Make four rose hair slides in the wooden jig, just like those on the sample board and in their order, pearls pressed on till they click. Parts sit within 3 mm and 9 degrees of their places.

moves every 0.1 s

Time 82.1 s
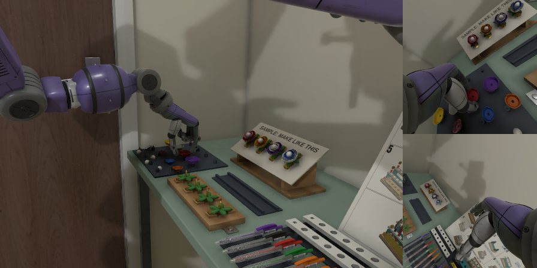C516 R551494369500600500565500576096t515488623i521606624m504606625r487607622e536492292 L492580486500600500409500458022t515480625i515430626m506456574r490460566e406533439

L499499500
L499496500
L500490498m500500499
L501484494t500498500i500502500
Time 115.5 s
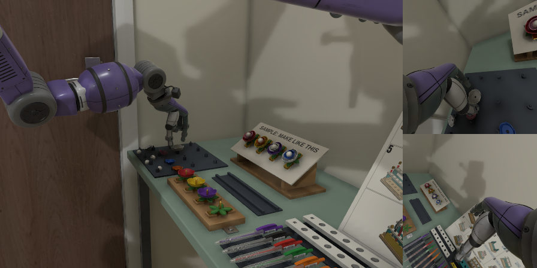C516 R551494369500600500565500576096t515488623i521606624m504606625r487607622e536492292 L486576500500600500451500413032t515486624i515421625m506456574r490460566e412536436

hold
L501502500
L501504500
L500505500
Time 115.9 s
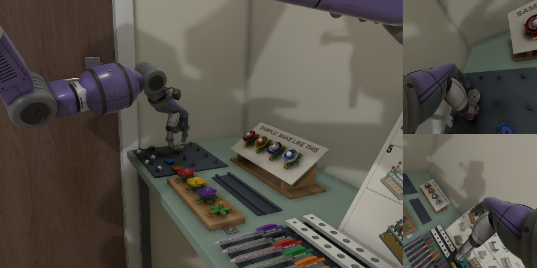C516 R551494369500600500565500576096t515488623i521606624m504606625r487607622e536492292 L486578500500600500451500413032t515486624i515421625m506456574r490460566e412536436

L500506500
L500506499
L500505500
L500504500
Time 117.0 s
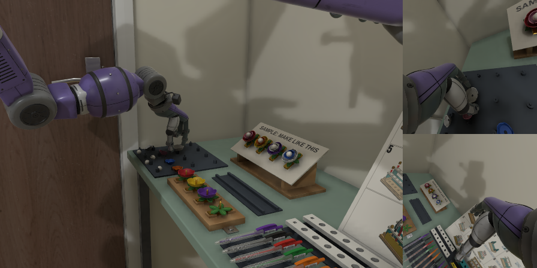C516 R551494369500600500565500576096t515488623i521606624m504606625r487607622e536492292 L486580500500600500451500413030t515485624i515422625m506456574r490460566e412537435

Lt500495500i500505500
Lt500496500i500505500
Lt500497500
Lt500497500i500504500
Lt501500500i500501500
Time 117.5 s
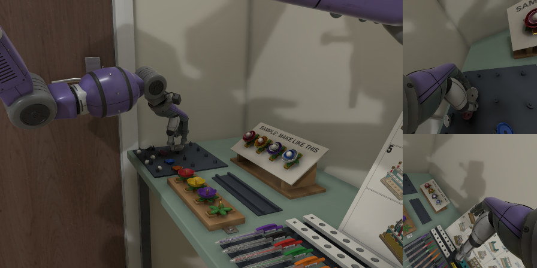C516 R551494369500600500565500576096t515488623i521606624m504606625r487607622e536492292 L486580500500600500451500413022t515479624i515428625m506456574r490460566e412537435

Lm500500499r500500499
hold
Lt500498500i500502500
Lm500500499r500500499
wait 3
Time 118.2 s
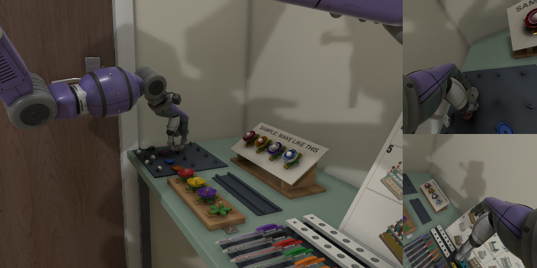C516 R551494369500600500565500576096t515488623i521606624m504606625r487607622e536492292 L486580500500600500451500413022t515479624i515428626m506456572r490460564e412537435

L500498500
L500495500
L501489498
L502483494
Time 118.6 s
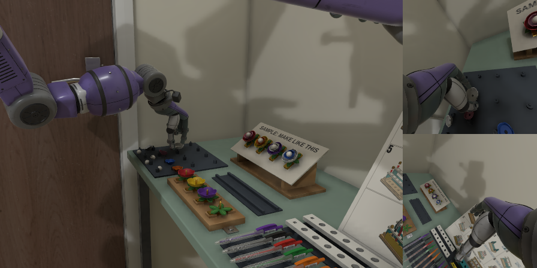C516 R551494369500600500565500576096t515488623i521606624m504606625r487607622e536492292 L486579499500600500451500413022t515479624i515428626m506456572r490460564e412536435

L504481485
L507484474
L511489464
L513493457
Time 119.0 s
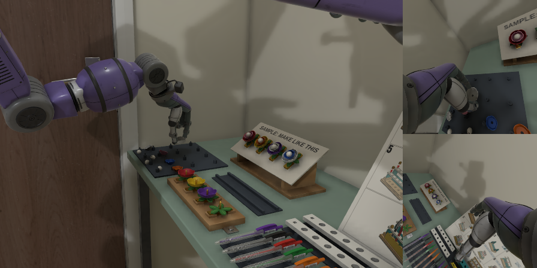C516 R551494369500600500565500576096t515488623i521606624m504606625r487607622e536492292 L489571489500600501451500413022t515479624i515428626m506456572r490460564e412538433

L514496454
L514499453e504511484
L514500453e505510484
L514501453
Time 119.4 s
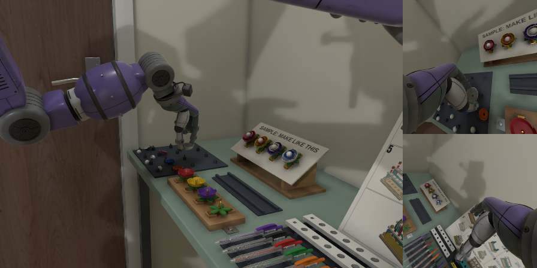C516 R551494369500600500565500576096t515488623i521606624m504606625r487607622e536492292 L494570469500600501451501413022t515479624i515428626m506456572r490460564e413543426

L515500452
L514500452
L514500453
L514501454
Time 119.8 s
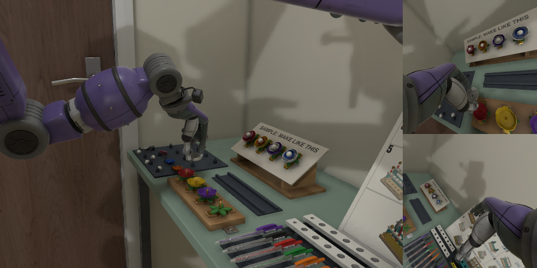C516 R551494369500600500565500576096t515488623i521606624m504606625r487607622e536492292 L500570448500600501451500413022t515479624i515428626m506456572r490460564e418547416

L514500453
L514500453e513504482
L514500453e513501492
L514500453e515500490
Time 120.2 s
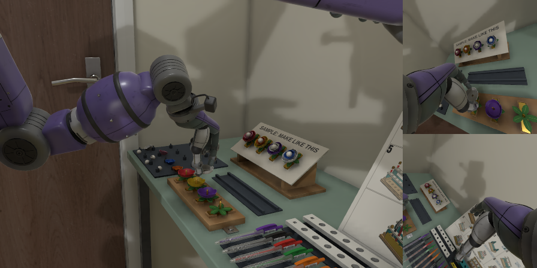C516 R551494369500600500565500576096t515488623i521606624m504606625r487607622e536492292 L506570428500600501451501413022t515479624i515428626m506456572r490460564e423549409

L513501455e516502483
L513501458e515502479
L511502465e512502481
L508502473e509501485
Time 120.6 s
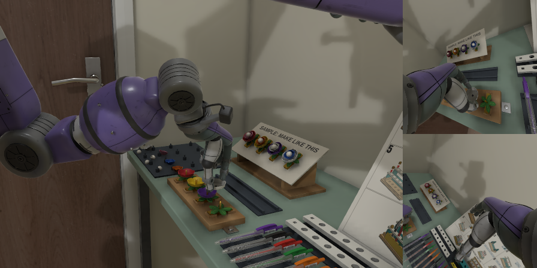C516 R551494369500600500565500576096t515488623i521606624m504606625r487607622e536492292 L511570410500600501451501413022t515479624i515428626m506456572r490460564e430550401

L505504481
L503506490
L501505497
hold
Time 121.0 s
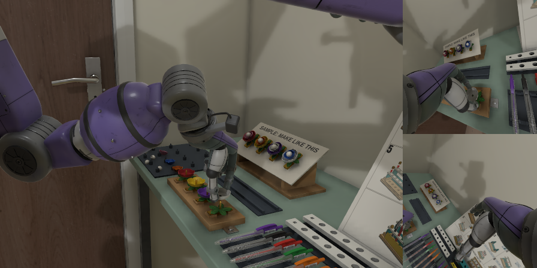C516 R551494369500600500565500576096t515488623i521606624m504606625r487607622e536492292 L513572405500600500451500413022t515479624i515428626m506456572r490460564e431550398

hold
hold
L500502500499501500500
L500503501499502500500
L500504501
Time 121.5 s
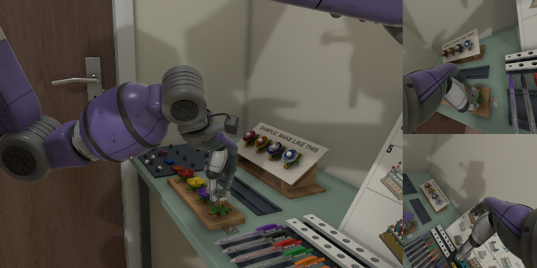C516 R551494369500600500565500576096t515488623i521606624m504606625r487607622e536492292 L513573405500600499450499414022t515479624i515428626m506456572r490460564e430550398

L501505501500501501500
L501507500
L500507500500501500500
L500507500
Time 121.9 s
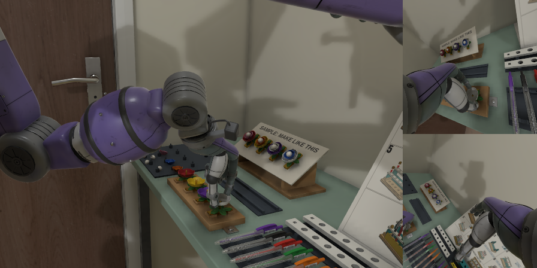C516 R551494369500600500565500576096t515488623i521606624m504606625r487607622e536492292 L513576405499600499449499414022t515479624i515428626m506456572r490460564e430551398

L500506500
L500504500
L500503500
hold
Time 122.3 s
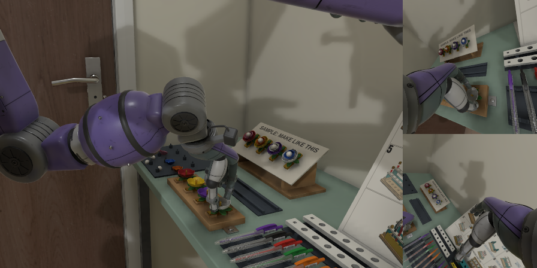C516 R551494369500600500565500576096t515488623i521606624m504606625r487607622e536492292 L513578405499600499448499414022t515479624i515428626m506456572r490460564e429551398

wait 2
Lt500499500i500501500
Lt500501500i500501500
Li500499500
Lt500502500i500498500
Lt500502500i500497500
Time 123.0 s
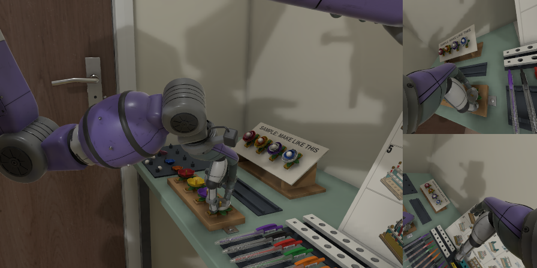C516 R551494369500600500565500576096t515488623i521606624m504606625r487607622e536492292 L513578405499600499448499414024t515480624i515427626m506456572r490460564e429551398

Lt500505500i500494500
Lt500505500i500494500m500500501r500500501
Lm500500502
Lr500500501
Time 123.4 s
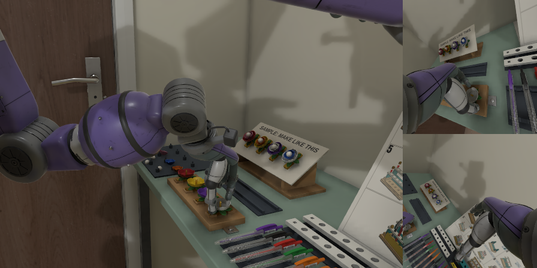C516 R551494369500600500565500576096t515488623i521606624m504606625r487607622e536492292 L513578405499600499448499414032t515486624i515420626m506456574r490460565e429551398

Lr500500501
L500498500
L500493500
L499488501
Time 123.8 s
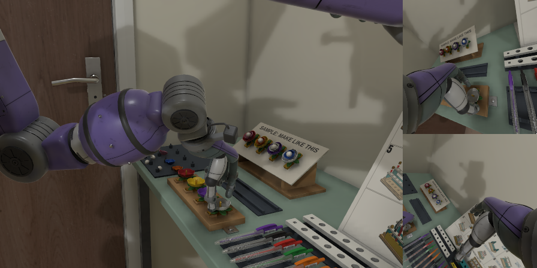C516 R551494369500600500565500576096t515488623i521606624m504606625r487607622e536492292 L513576405499600499448499414033t515486624i515420626m506456574r490460566e429551398

L499483503
L496482510
L491484519
L488491524e491498517
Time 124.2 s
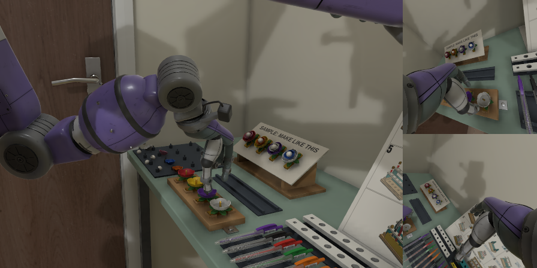C516 R551494369500600500565500576096t515488623i521606624m504606625r487607622e536492292 L510569411499600499448499414033t515486624i515420626m506456574r490460566e429550401

L489497524e489499517
L491499519
L493500513
L497499508
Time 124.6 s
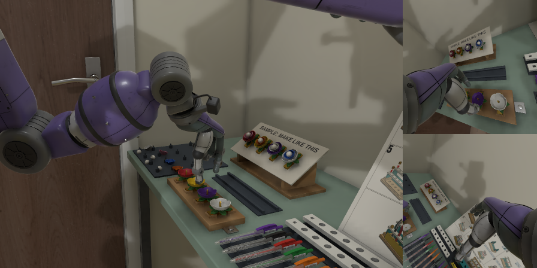C516 R551494369500600500565500576096t515488623i521606624m504606625r487607622e536492292 L507569419499600499448499414033t515486624i515420626m506456574r490460566e425550406

L499500503
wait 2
Li500499500
Lt500506501i500493501
Lt500515501i500483500
Lt500522499i500479498
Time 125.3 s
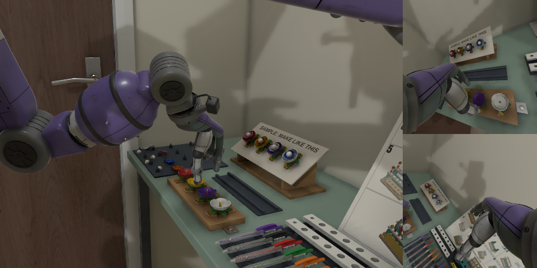C516 R551494369500600500565500576096t515488623i521606624m504606625r487607622e536492292 L507569419499600499448499414044t515493626i515411627m506456574r490460566e425550407

Lt500519497i500483497
hold
Lt500505499
hold
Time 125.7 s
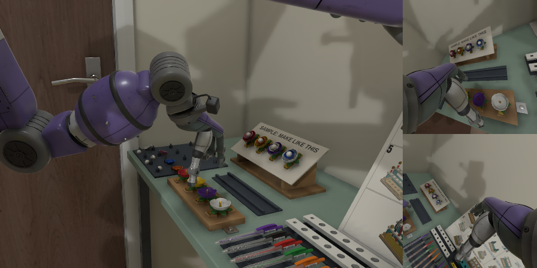C516 R551494369500600500565500576096t515488623i521606624m504606625r487607622e536492292 L507569419499600499448499414072t515512623i515394624m506456574r490460566e425550407

hold
hold
L498500505500499500500t500493502i500507502
L496500511499497501500t500488502i500512502
L493501519498496502500t500485500i500516498
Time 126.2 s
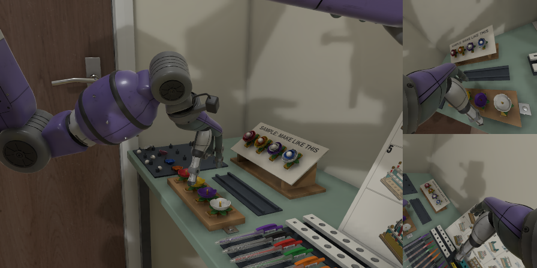C516 R551494369500600500565500576096t515488623i521606624m504606625r487607622e536492292 L506569421498600499450498413062t515506625i515402626m506456574r490460566e425550407

L491500526498495502500t500489497i500512494
L488500533498493502500t500491492i500510487
L485500540497491503500t500490486i501511485
L484500544497491504500t500490486i501510490e496493519
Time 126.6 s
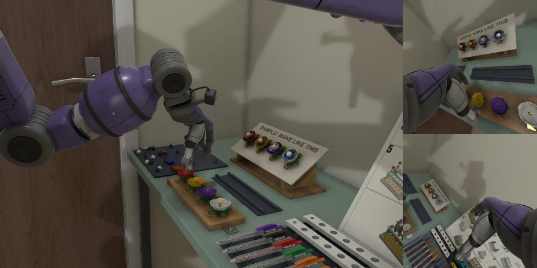C516 R551494369500600500565500576096t515488623i521606624m504606625r487607622e536492292 L501569435495600495459493409036t515490616i516420612m506456574r490460566e423548412

L483500546497490504500t501489490i500503495e496492521
L482500547497490504500t500496496i500502499
L483500547496490503500t500498499i500503500
L483500547496490503500i500501500
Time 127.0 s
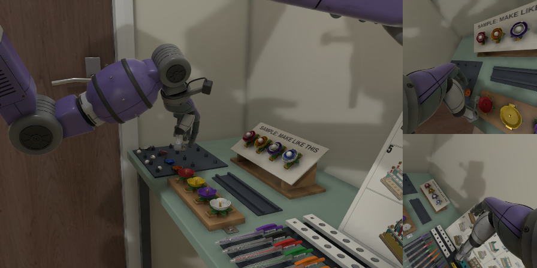C516 R551494369500600500565500576096t515488623i521606624m504606625r487607622e536492292 L493569455491599488474486405025t516481607i516426608m506456574r490460566e423545420

L483500547497490504500t500499499m500500499r500500499
L482500547497490504500i500501500m501500500r500500501
L483500547497490504500m500500499r500500499
L483501546497491504500t500501500
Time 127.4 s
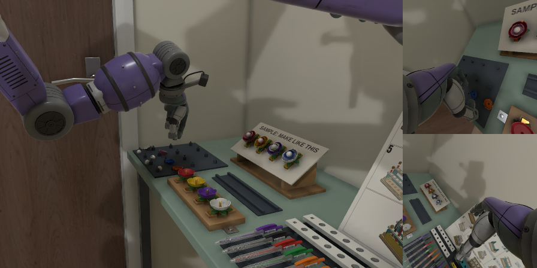C516 R551494369500600500565500576096t515488623i521606624m504606625r487607622e536492292 L487569472488598482487480403024t516480606i516427608m506456574r490460566e424540429

L483503546497491503500t501499500m500500501r500500501
L483506544498491503500t501500500i500501499m500500501r500500501
L485510538498492503500m500500499r500500499
L489515529499493502500i500501500
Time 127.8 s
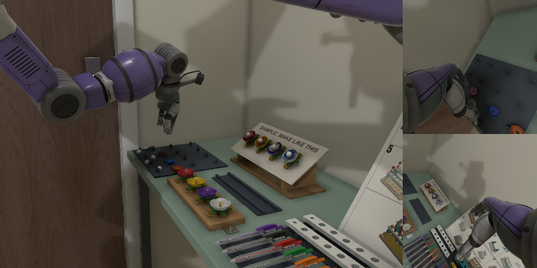C516 R551494369500600500565500576096t515488623i521606624m504606625r487607622e536492292 L479571493485595474503474403023t517480606i517428607m506456574r490460566e428533436

L494518518499496501500
L497516509500498501500
L499512503m500500502r500500501
L500507500t500498500i500499500r500500502
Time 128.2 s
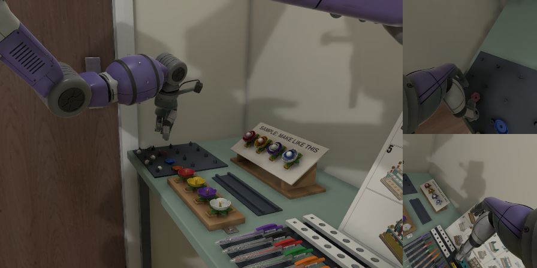C516 R551494369500600500565500576096t515488623i521606624m504606625r487607622e536492292 L477577498485595472508473404023t517480606i517428608m506456573r490460564e430531438

hold
Lt500499500
hold
L500501499
L499504498
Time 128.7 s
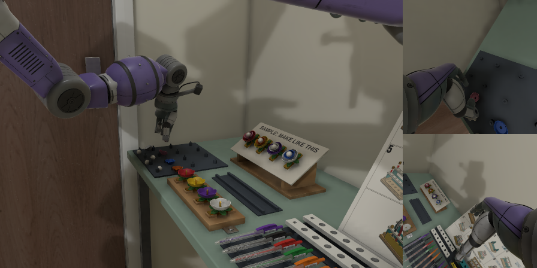C516 R551494369500600500565500576096t515488623i521606624m504606625r487607622e536492292 L477579498485595473508474404022t517479606i517428608m506456575r490460566e429531437

L498508498499500500500
L497511497
L497511496
L497510497
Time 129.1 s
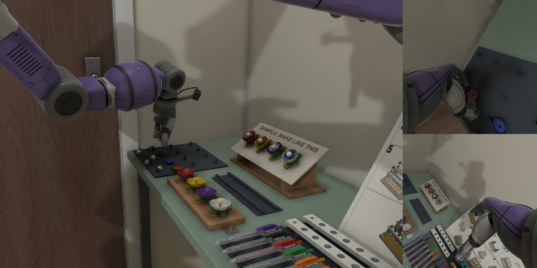C516 R551494369500600500565500576096t515488623i521606624m504606625r487607622e536492292 L476583497485595472508473404022t517479606i517428608m506456575r490460566e428533436

L497509498
L498507498500499500500
L499504498
hold
